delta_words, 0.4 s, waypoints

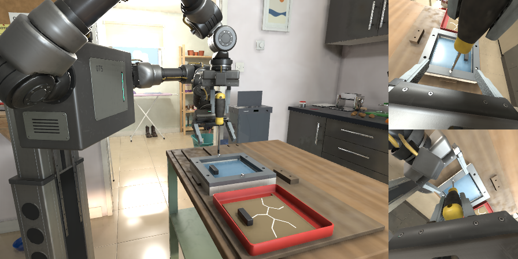R 82 104 720, 0 100 0, 99 0 -10, 32. L 78 209 739, 23 62 -75, -96 0 -29, 110. Base. Camera 1216, 0 23 97, 100 0 0

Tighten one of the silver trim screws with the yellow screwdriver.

R down 7 away 1 ccw 7 close 32 L right 0 B500500500
